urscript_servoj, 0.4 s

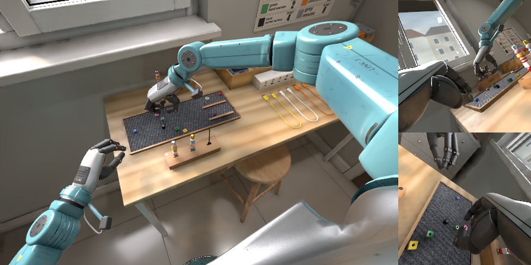R joints 91 37 -98 77 105 -41 -36, 601 -146 52, 4 -1 -100, 42 91 1, 9, tips 18 30 106, 18 64 108, 7 44 74. L joints 23 29 -43 102 -35 1 75, 519 21 55, 50 -64 -59, -54 30 -78, 2, tips 15 -38 124, 21 -55 125, 4 -56 125. Torso joints 228. Base. Camera 166 -36 523, 52 -29 -80, -49 -87 0
servoj([1.5898, 0.6466, -1.7122, 1.3428, 1.8285, -0.7070, -0.6296]) # right
rq_move(231) # right
set_thumb([0.018, 0.030, 0.106]) # right
set_index([0.018, 0.064, 0.108]) # right
set_middle([0.007, 0.044, 0.074]) # right
servoj([0.3939, 0.5033, -0.7531, 1.7772, -0.6052, 0.0106, 1.3009]) # left
rq_move(249) # left
set_thumb([0.015, -0.038, 0.124]) # left
set_index([0.021, -0.055, 0.125]) # left
set_middle([0.004, -0.056, 0.125]) # left
set_torso([0.228])
set_base([0.000, 0.000, 0.0000])

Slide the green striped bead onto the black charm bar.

servoj([1.5137, 0.5570, -1.6973, 1.1708, 1.9151, -0.7110, -0.7588]) # right
rq_move(230) # right
set_thumb([0.018, 0.030, 0.107]) # right
set_index([0.017, 0.064, 0.108]) # right
set_middle([0.007, 0.043, 0.073]) # right
servoj([0.3947, 0.5047, -0.7533, 1.7792, -0.6045, 0.0106, 1.3016]) # left
set_index([0.021, -0.056, 0.125]) # left
